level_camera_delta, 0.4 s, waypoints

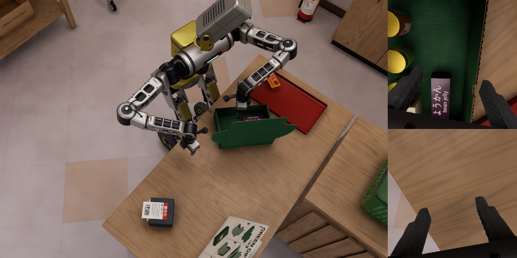R 49 1577 672, 0 100 0, 65 0 -76, 60. L 308 1536 879, 0 100 -1, 6 1 100, 76. Base. Camera 2448, 4 90 44, 100 -5 0

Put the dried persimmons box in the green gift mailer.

R500500500500500500500 L582500595501548500506 B500500500
